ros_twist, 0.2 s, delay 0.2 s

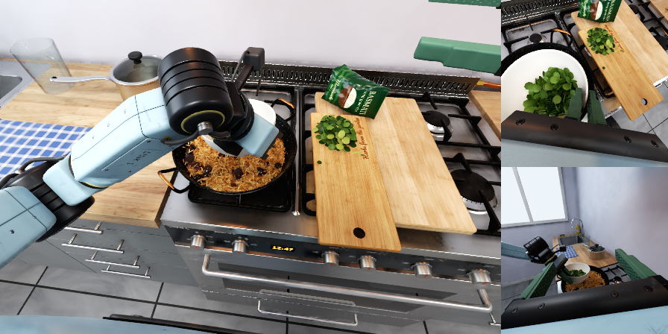R 435 -164 394, 34 94 -7, 93 -33 17, 110. L 425 25 187, 51 -34 -79, -60 -80 -4, 12. Camera 97 10 510, 63 8 -78, 12 -99 0

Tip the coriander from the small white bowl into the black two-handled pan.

right_twist: {linear: {x: 0.000, y: 0.000, z: 0.000}, angular: {x: 0.00, y: 0.00, z: 0.00}}
right_gripper: {position: 0.110}
left_twist: {linear: {x: 0.002, y: -0.055, z: 0.011}, angular: {x: -0.13, y: 0.12, z: 0.03}}
left_gripper: {position: 0.000}
